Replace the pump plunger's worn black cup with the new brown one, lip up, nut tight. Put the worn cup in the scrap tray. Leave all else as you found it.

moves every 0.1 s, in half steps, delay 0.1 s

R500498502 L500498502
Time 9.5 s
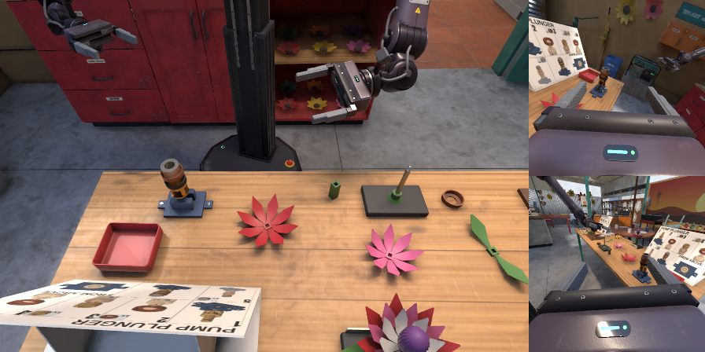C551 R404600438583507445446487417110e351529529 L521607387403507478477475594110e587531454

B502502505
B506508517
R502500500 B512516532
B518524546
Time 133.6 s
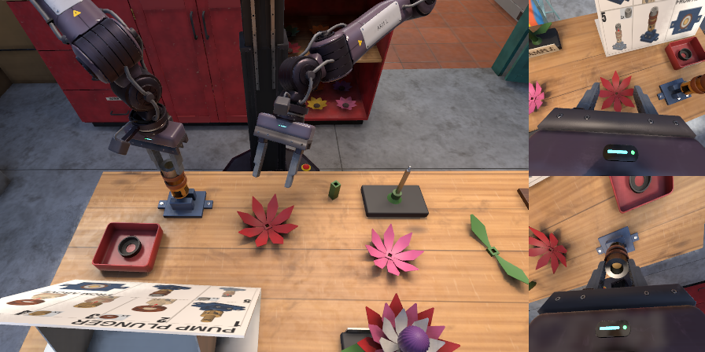C551 R445632360500600500413500549039e394531404 L502628346473577442409500542062e584575437

R502498502502604502500
R502498502502602502500
R502498502502602502500
R502498502502602502500e506512499
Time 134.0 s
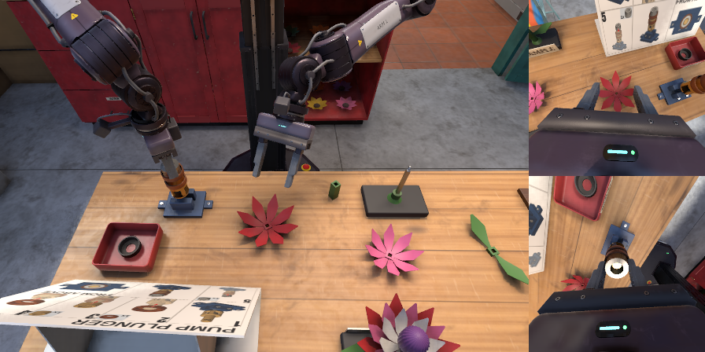C551 R445633361500600500474500596039e394535406 L502628346473577442409500542062e584575437

R502498502502602500500
R502498502502604500500
R502498502502602500500
R502498502500592500500
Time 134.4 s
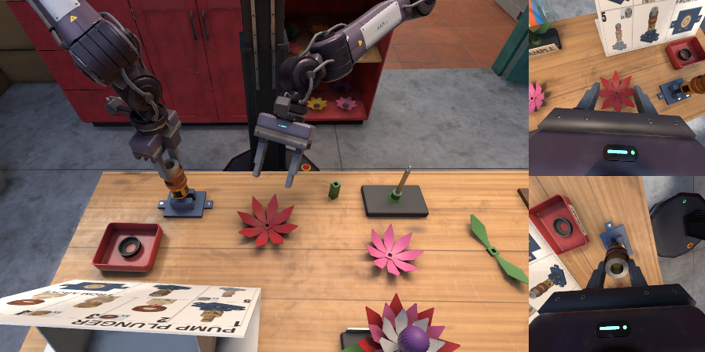C551 R445633361500600500550500587039e394538408 L502628346473577442409500542062e584575437

R502498500500584500500e507508497
R504498501500582500500
R502498502500576500500
R501498504500548500500
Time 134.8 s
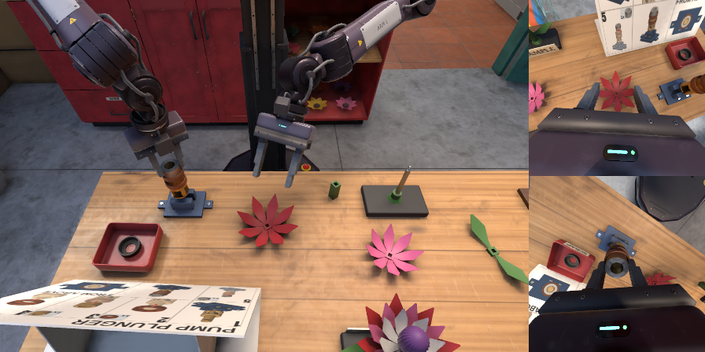C551 R445633360500600500591500541040e394540409 L502628346473577442409500542062e584575437

hold
R502498502500506500500
hold
R502498502500504500522
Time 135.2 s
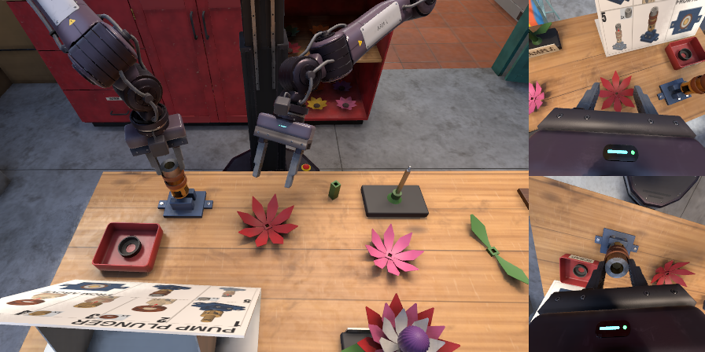C551 R445633361500600500596500529040e394540409 L502628346473577442409500542062e584575437

hold
hold
hold
hold
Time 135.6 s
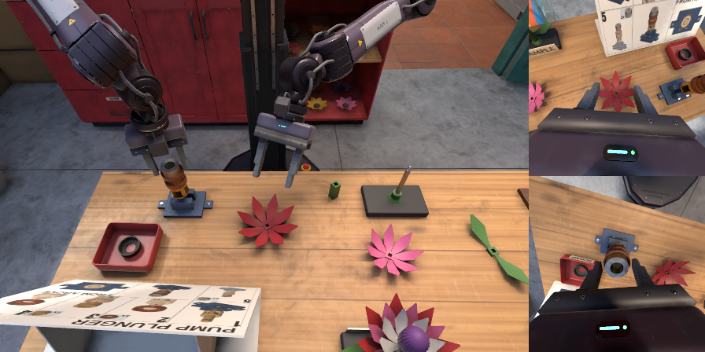C551 R445633360500600500596500528062e394540409 L502628346473577442409500542062e584575437

hold
R502496502
R502482502
R502464502498498502500e496478491
R502450502493490503500e487464493
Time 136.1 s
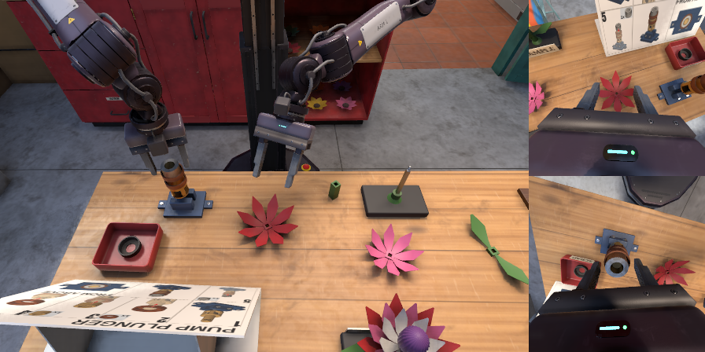C551 R445630361500600500596500527062e393538408 L502628346473577442409500542062e584575437

R501442504487484503500e479458502
R501448515481480504500e473460512
R500460527478476505500e471470522
R500472539478476505500
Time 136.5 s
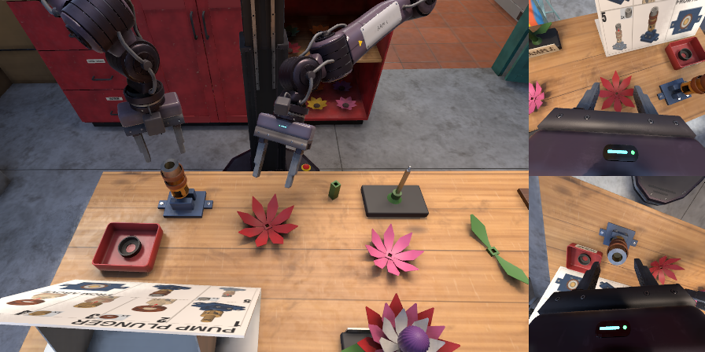C551 R445619362498599488592507539062e387529412 L502628346473577442409500542062e584575437

R502480548478476505500
R502486554478476505500
R502490558480476506500
R502490558478476505500
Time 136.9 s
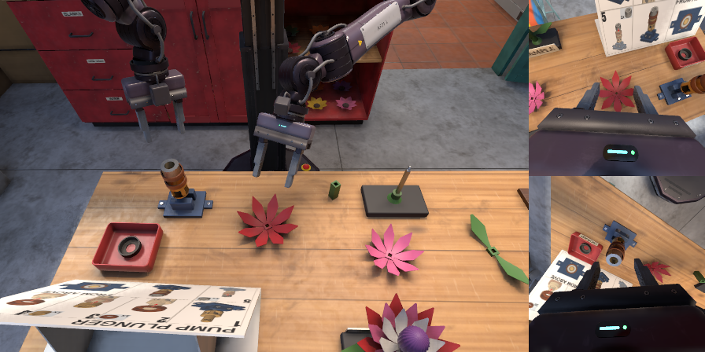C551 R445615373497596471582518554062e380526422 L502628346473577442409500542062e584575437

R502490556478476505500
R502492548485482505500
R503494533489488504500
R505496515
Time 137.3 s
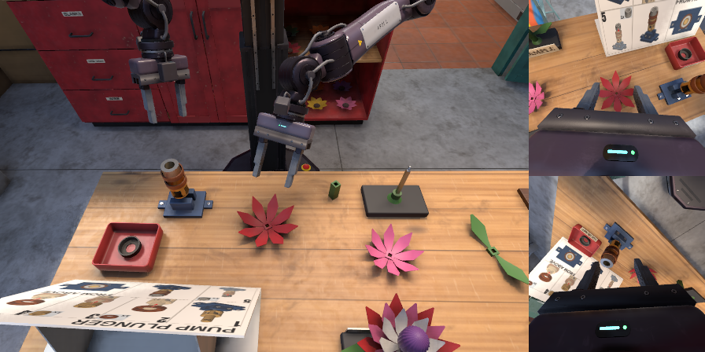C551 R445613384499591458572529562062e374523433 L502627346473577442409500542062e584575437

R503498505498498500500
hold
hold
hold
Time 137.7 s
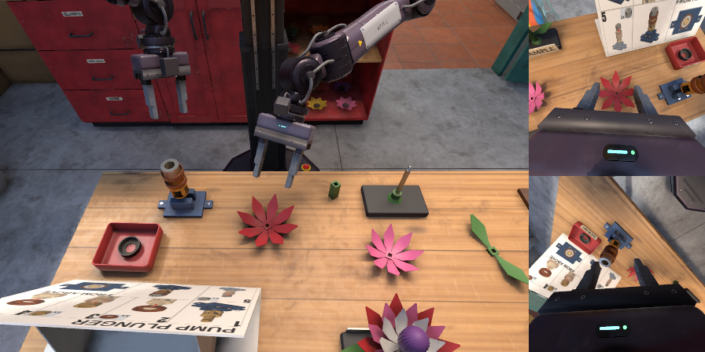C551 R445613385500590457571531563062e374523434 L502628345473577442409500542062e584575437

hold
hold
hold
hold
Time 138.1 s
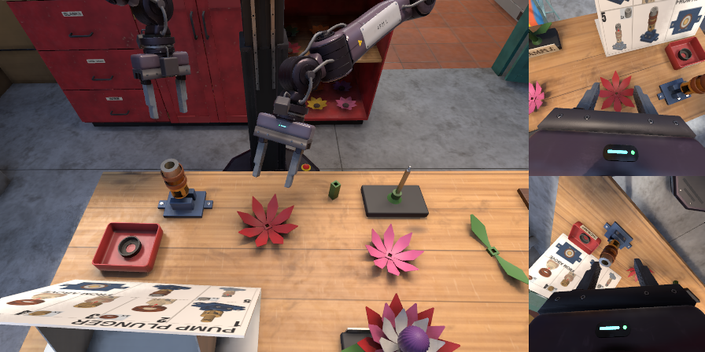C551 R445613385500590457571531563062e374523434 L502628346473577442409500542062e584575437

hold
hold
hold
hold
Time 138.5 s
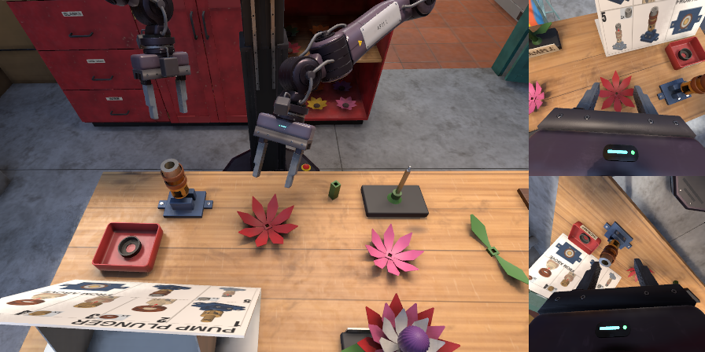C551 R445613385500590457571531563062e374523434 L502628346473577442409500542062e584575437

done
